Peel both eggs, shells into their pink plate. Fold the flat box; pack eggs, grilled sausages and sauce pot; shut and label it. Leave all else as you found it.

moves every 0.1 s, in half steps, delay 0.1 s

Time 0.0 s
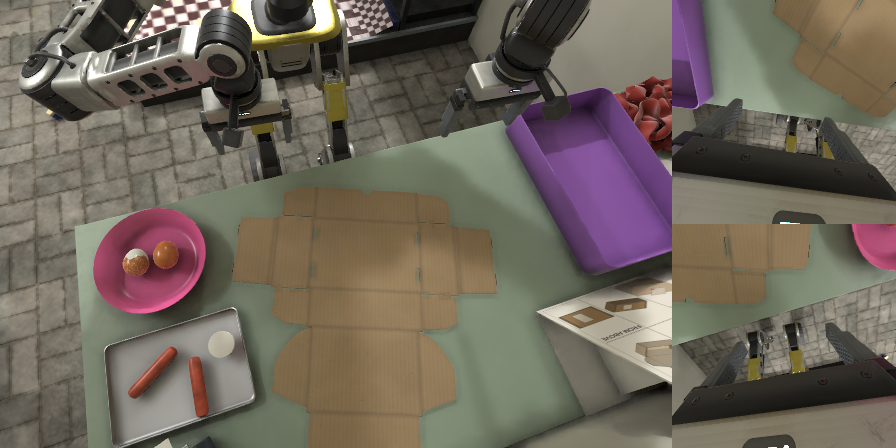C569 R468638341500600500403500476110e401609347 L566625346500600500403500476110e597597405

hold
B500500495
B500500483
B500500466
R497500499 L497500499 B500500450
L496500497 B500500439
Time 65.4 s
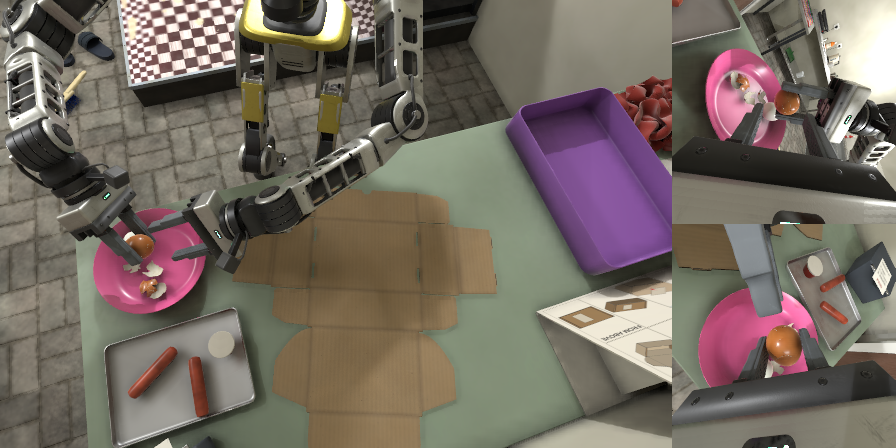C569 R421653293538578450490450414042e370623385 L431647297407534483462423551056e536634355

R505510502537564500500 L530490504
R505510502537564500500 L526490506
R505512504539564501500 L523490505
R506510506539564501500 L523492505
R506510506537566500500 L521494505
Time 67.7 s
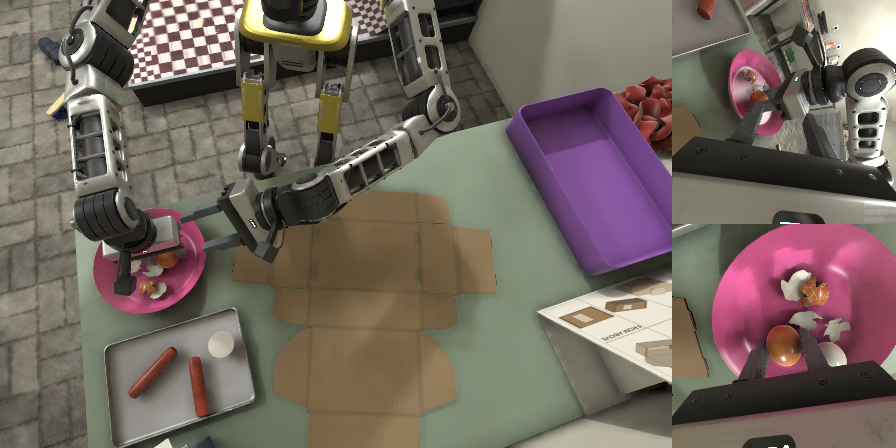C569 R425670296500600500404500472042e405615366 L446642300408534483462423551056e549632357

hold
hold
R500494500
R502482499
R502468499
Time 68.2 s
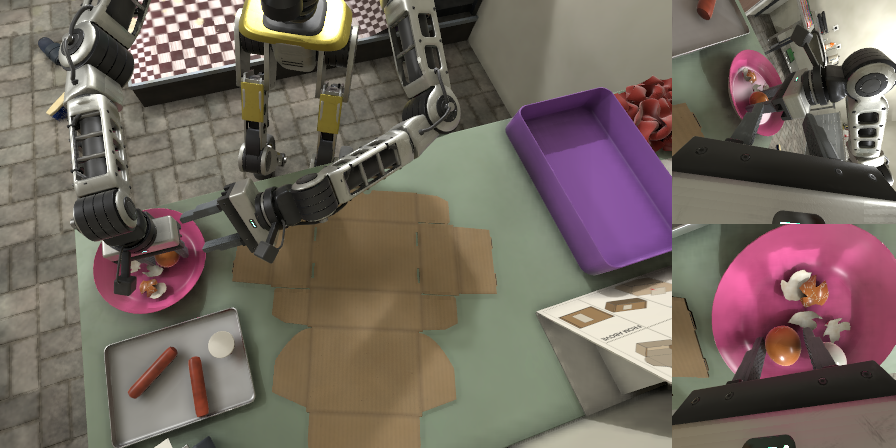C569 R425669296500600500404500472052e405615366 L446642300408534483462423551056e549632357

R502458499
R498456501
R500462500
R500474500
hold
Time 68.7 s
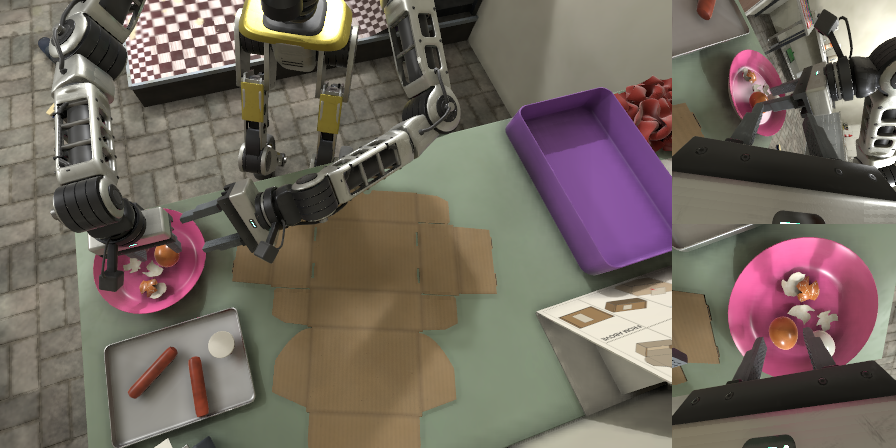C569 R425659296500600500404500472052e405610365 L446641300408534483462423551056e549632357

hold
hold
R501500502500502500462
R502502504
R501504502500500500500
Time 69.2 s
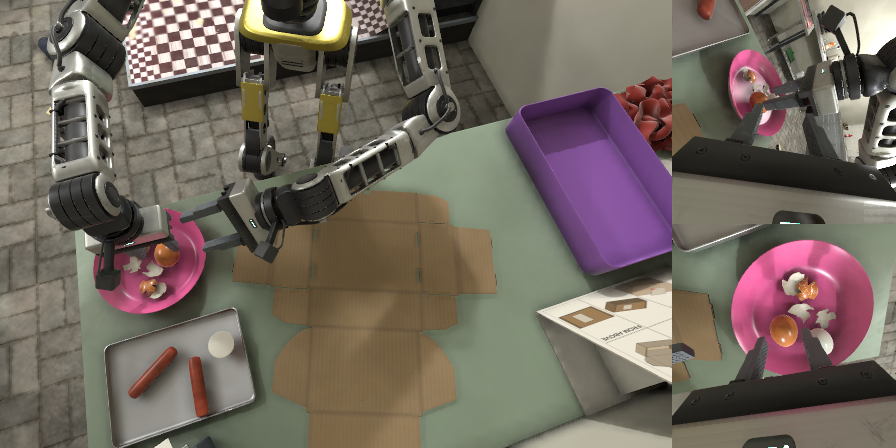C569 R425658296500600500404500473017e404610365 L446642300408534483462423551056e549632357

R500506500
R500510500
R500514500
R500518500
R501522502
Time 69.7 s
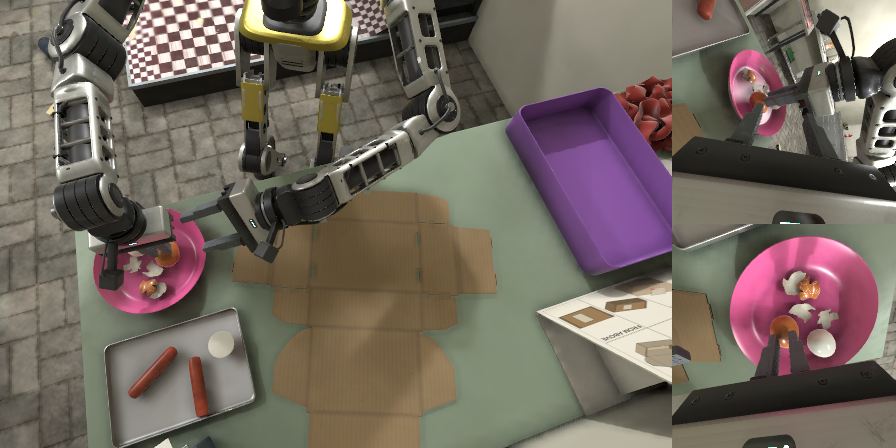C569 R425661296500600500404500472014e404612365 L446642300408534483462423551056e549632357

R501522502
R499526503
R498526501
hold
hold
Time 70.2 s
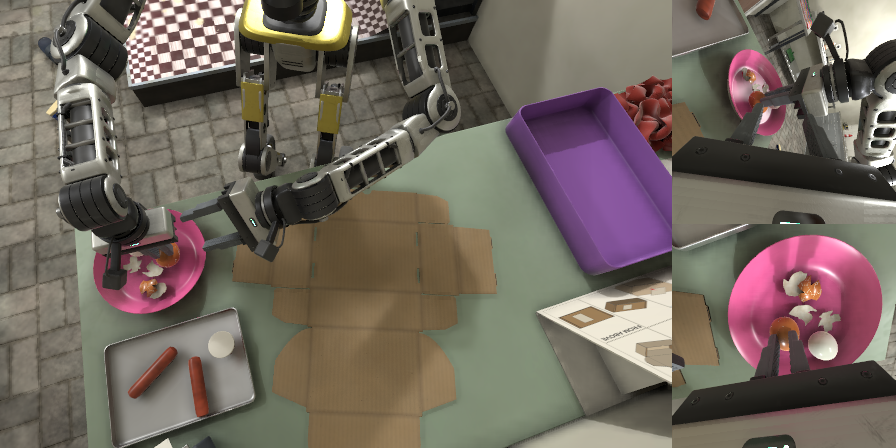C569 R425662296500600499404499472014e404612366 L446641300408534483462423551056e549632357

R499532503
R499536503
R499538503
hold
hold
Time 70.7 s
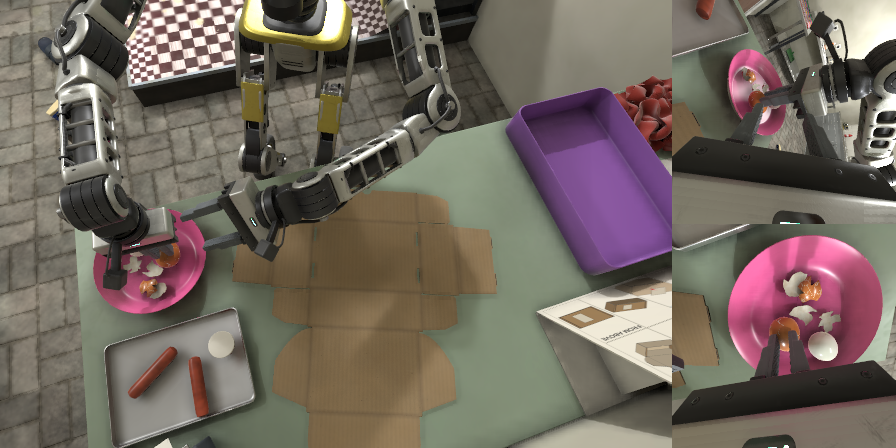C569 R425662296500600498404499472014e404613366 L446641300408534483462423551056e549633357

hold
R499542503
R498546501
hold
hold
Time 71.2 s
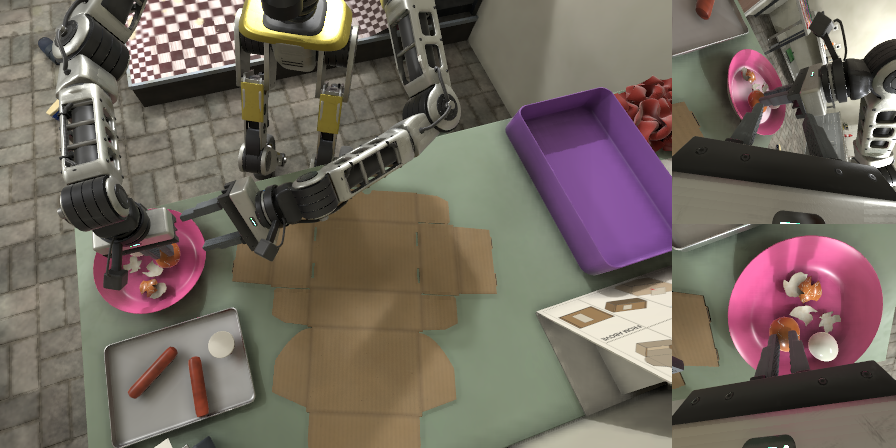C569 R425662296499600498404499472014e405612365 L446641300408534483462423552056e549632357

R497546504
hold
hold
R497528504
R496512502
R496498502
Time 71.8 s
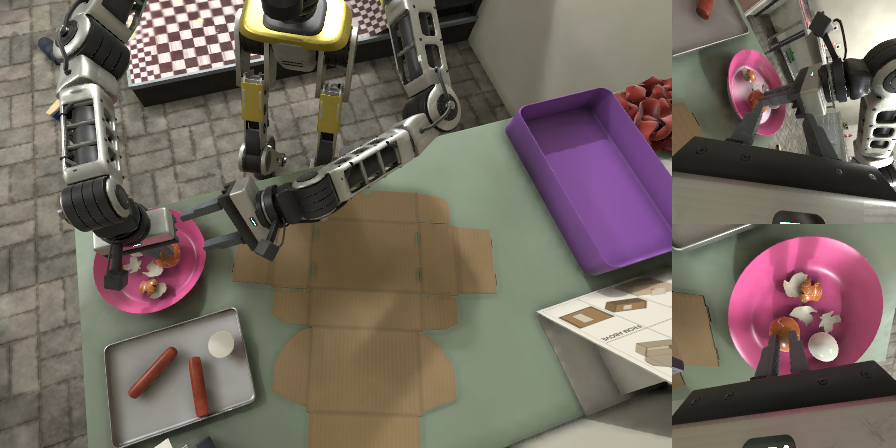C569 R425662296499600498404499472014e405613365 L446641300408534483462423551056e549633357

R498488501
R500488500
hold
hold
hold
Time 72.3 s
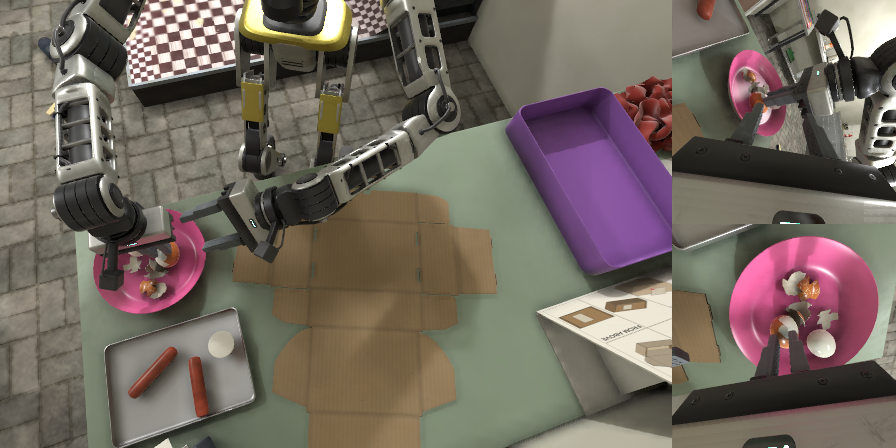C569 R425660296500600500404500472014e404612365 L446641300408534483462423551056e549632357

hold
hold
hold
R500500500500500500540
R501500502500500500540
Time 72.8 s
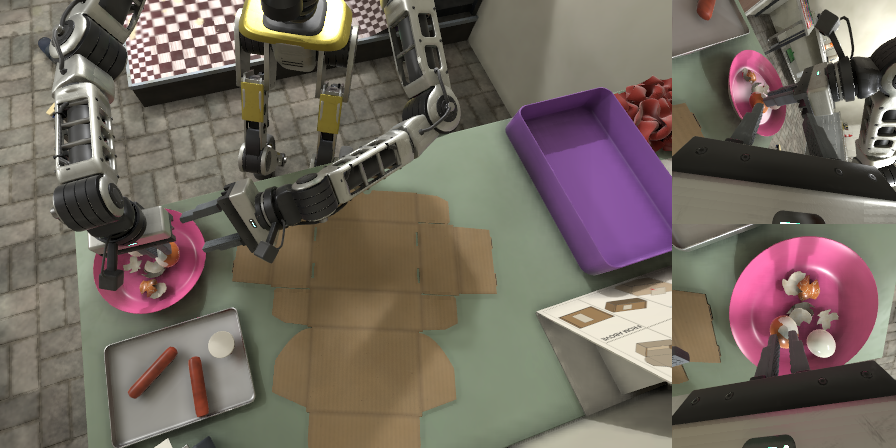C569 R425660296500600500404500472016e404612365 L446641300408534483462423551056e549632357

R500504500500500500524
R500512500
R500524500
R500532500
R500530500
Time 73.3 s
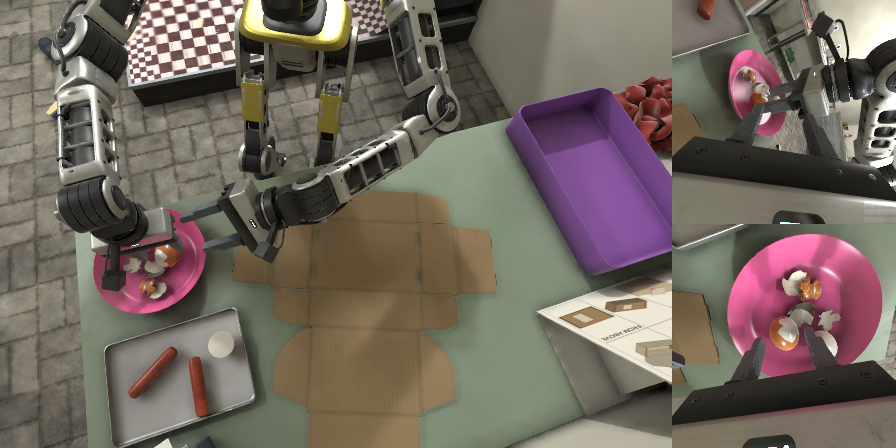C569 R425663297500600500404500472055e404614366 L446641300408534483462423551056e549632357

R500524500
R500516500
R500510500
R500506500
hold
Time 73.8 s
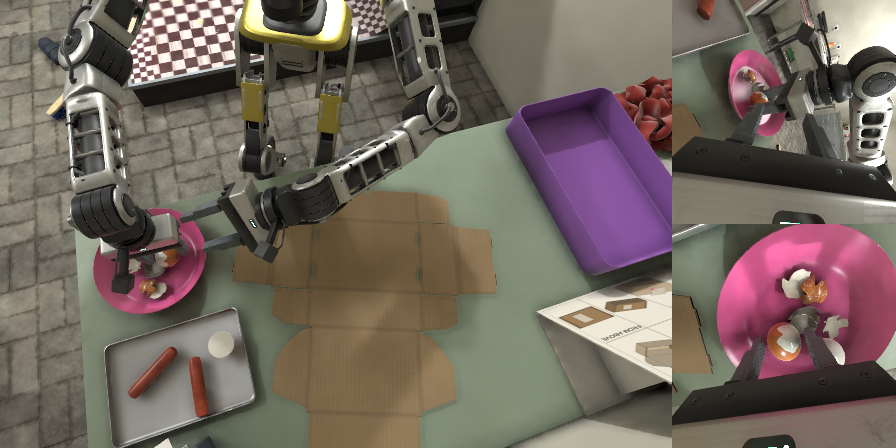C569 R425668297500600500404500472055e405616366 L446641300408534483462423551056e549632357

hold
hold
R500500500500500500478
hold
R500498500
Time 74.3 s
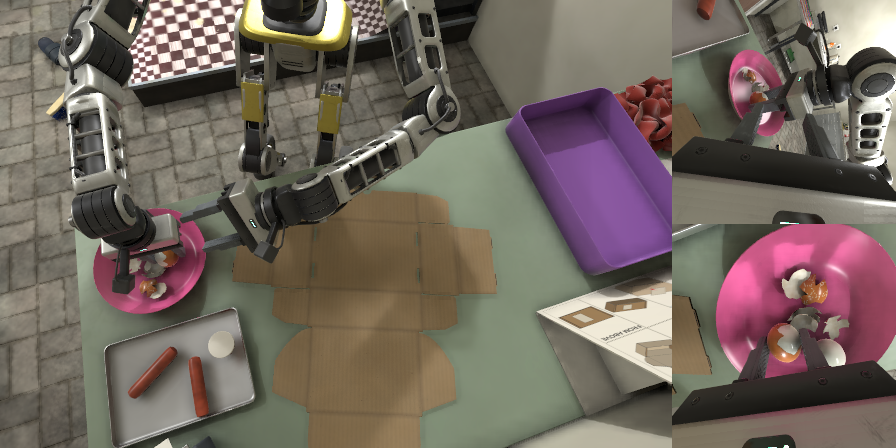C569 R425668297500600500404500472042e405616366 L446641300408534483462423551056e549632357

hold
hold
hold
hold
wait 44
R500502500
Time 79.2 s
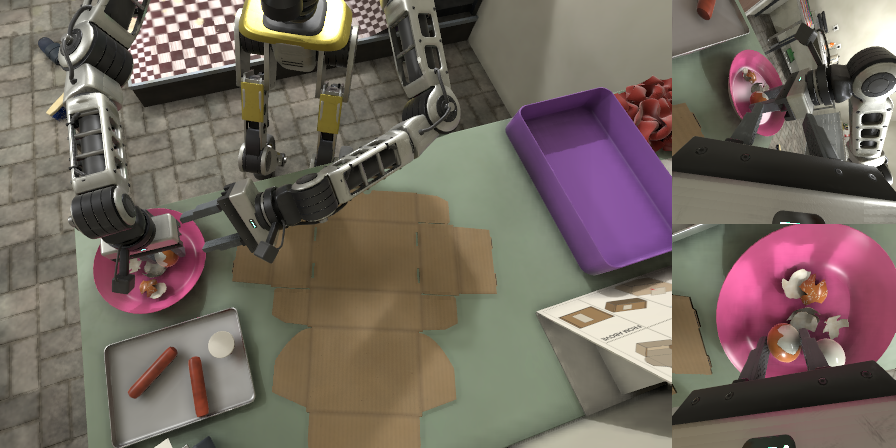C569 R425668297500600500404500472042e405616366 L446642300408534483462423551056e549632357

hold
R500500500
hold
hold
hold
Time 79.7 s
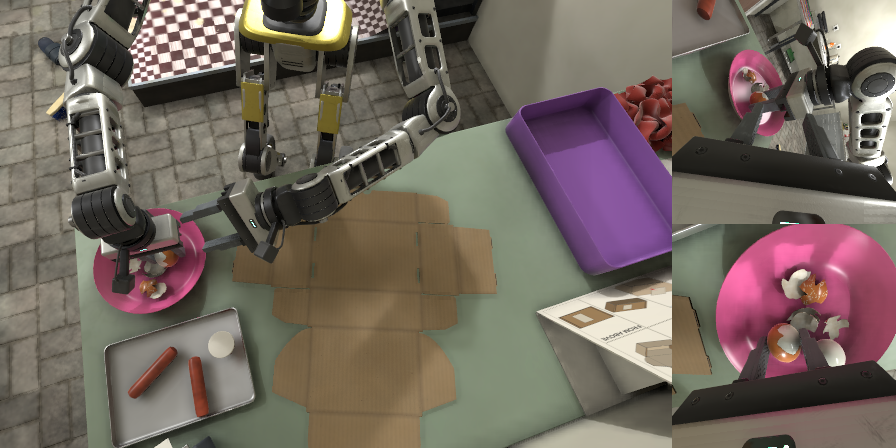C569 R425668297500600500404500472042e405616366 L446642300408534483462423551056e549632357

hold
hold
hold
R501472502e494480497
R501442502
R500426500
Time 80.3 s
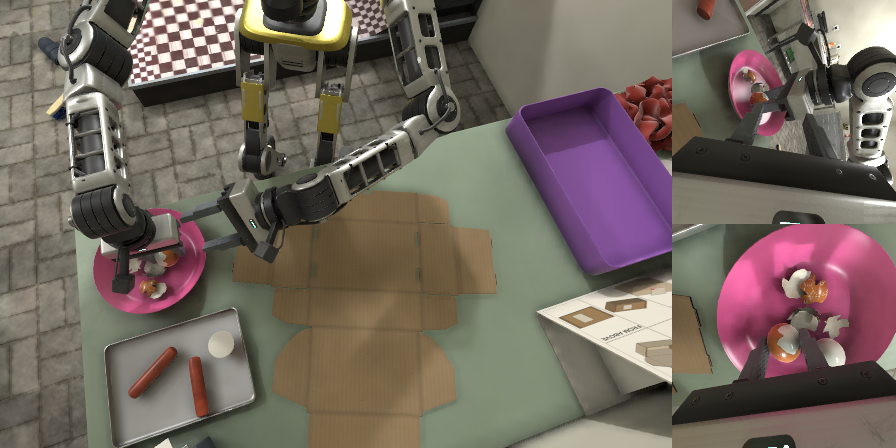C569 R425664297500600500404500472042e404612366 L446642299408534483462423551056e549632357

R500434500
R500458500
R501498502
R500578500
R498638501
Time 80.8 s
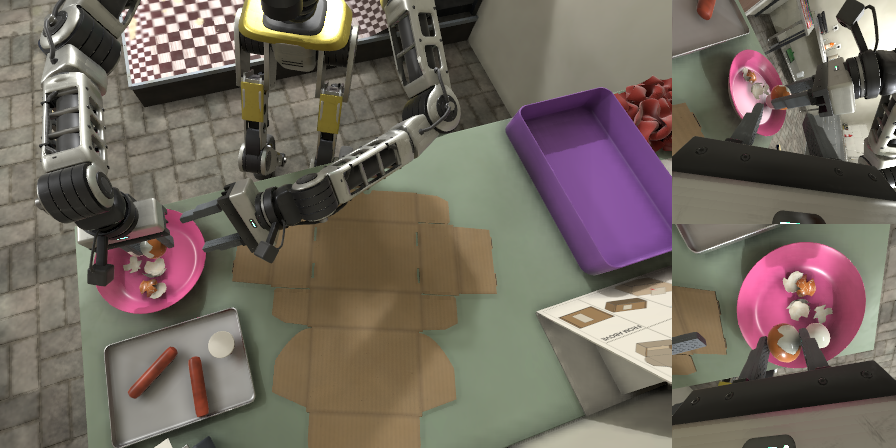C569 R425654297500600500404500472042e404608365 L446642300408534483462423551056e549632357

R499612503
R500534500
R501480502
R501442502
R502424499
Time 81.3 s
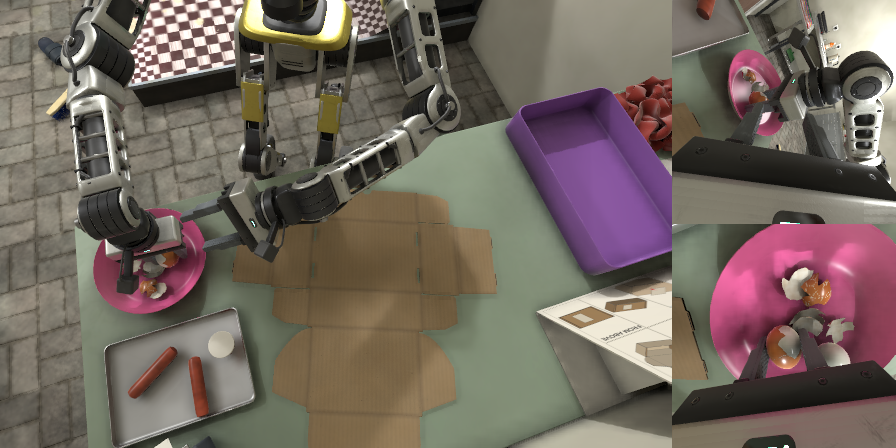C569 R425670297500600500404500472040e405616366 L446642300408534483462423551056e549632357

R503440501
R502470499
hold
hold
hold
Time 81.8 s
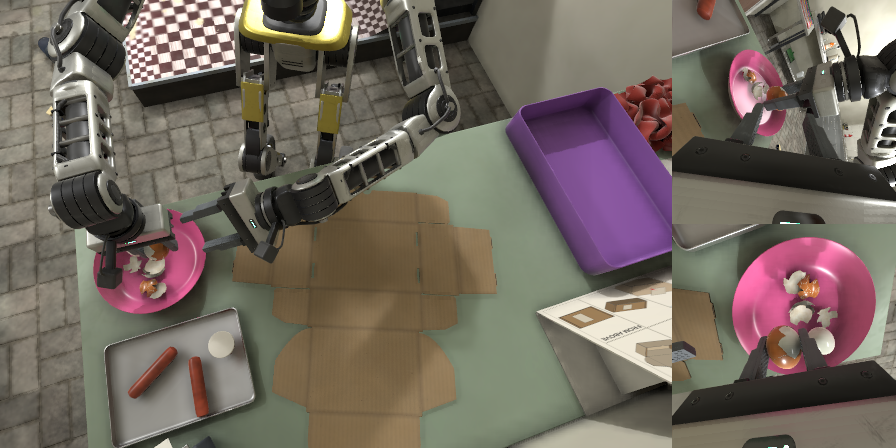C569 R425658297500600500404500472040e404611365 L446642300408534483462423551056e549632357

hold
hold
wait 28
R495498496484470500500e456508511 L489504497
R490498490469442501500 L477508496
R486498492462430501500 L470510496
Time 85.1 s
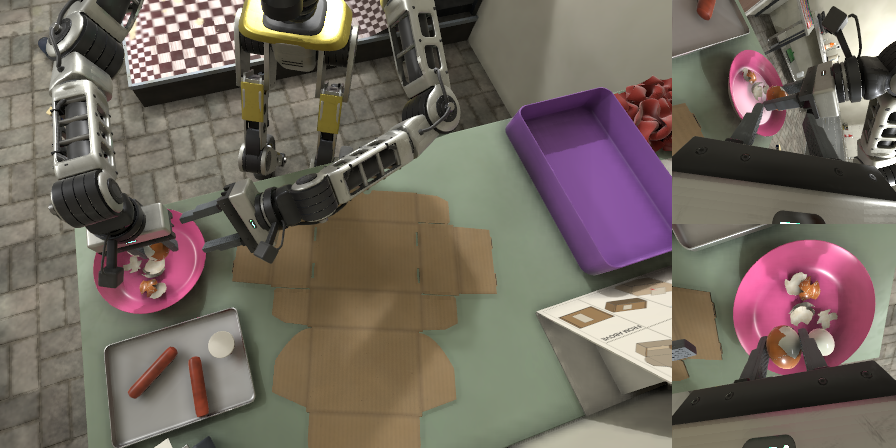C569 R425658296500600492409497459040e396613368 L444642299408534483462423551056e547633356

R492494489459430500500 L472510495
R498494492460428501500 L475510488
R501492493455426502500 L473510488
R493492492459428500500 L469508494
R495492491459430500500e447516540 L472510495
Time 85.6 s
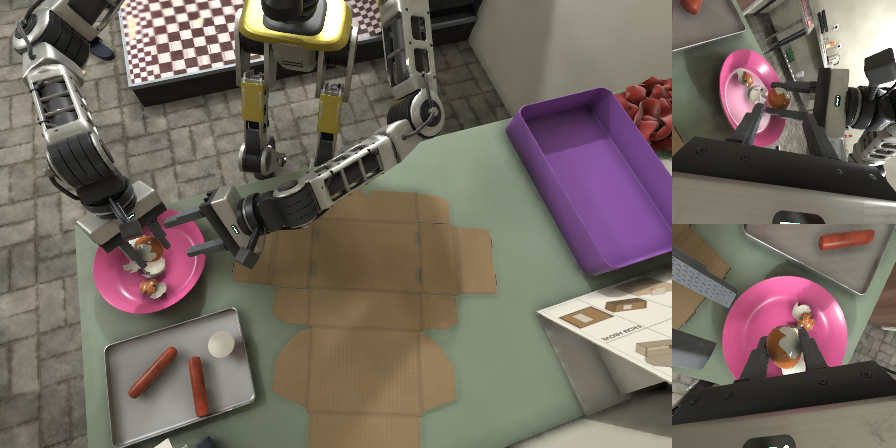C569 R423657294512592463446475420040e381618376 L437644298408534483462423551056e541633355

R497490495460430501500 L474510494
R498492496462434502500 L475510496
R498494496475458500500 L485506497
R499498498 L495502498
hold
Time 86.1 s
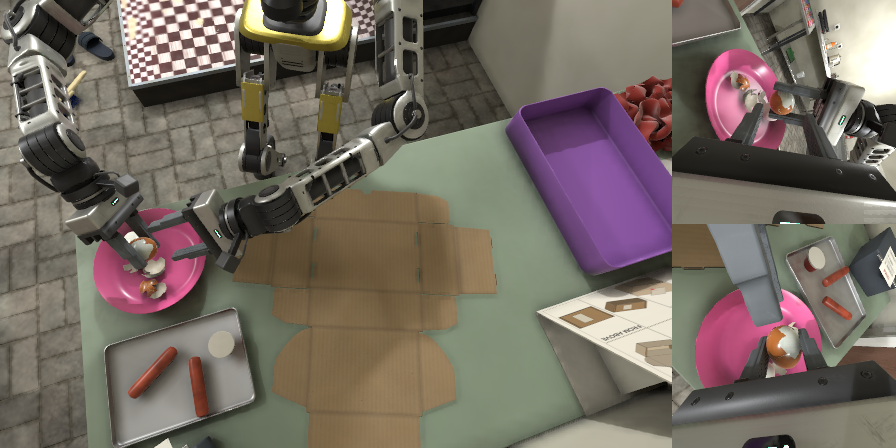C569 R422655292537577449494447416040e371623385 L431647297408534483462423551056e535634355

hold
hold
hold
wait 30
L486506496486506496500
L471512493475510496500
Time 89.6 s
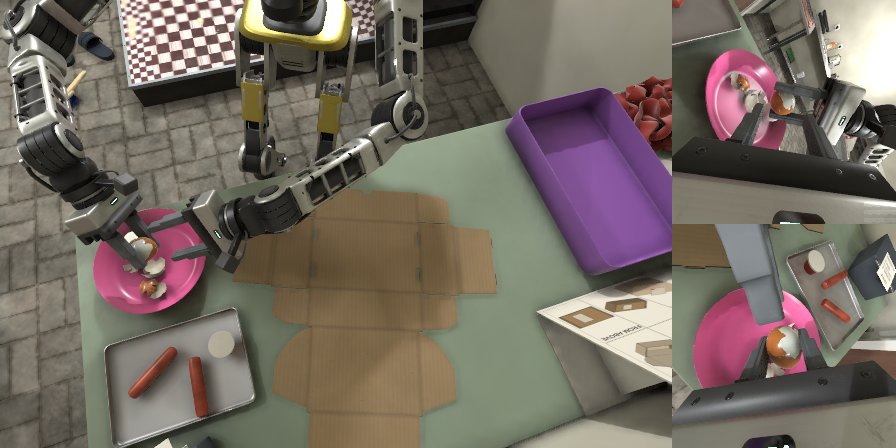C569 R422655292538577449495446416040e371623385 L430647296408535483462425555056e533634354

L458516493477508496500
L458518493485504497500
L460516494492502498500
L469512494
L482506496
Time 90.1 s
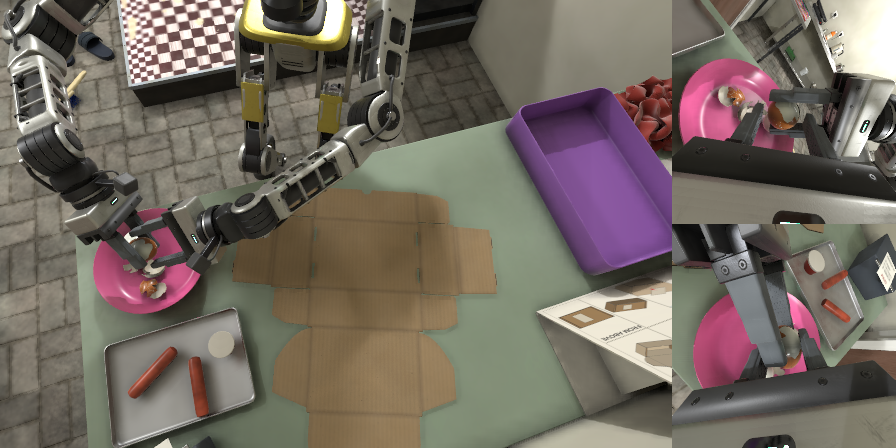C569 R422655292538577449495446416040e371623385 L420651295408534483463434565056e524634355

hold
hold
L500500500
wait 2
L500500500500500500492
hold
L500500500500500500492
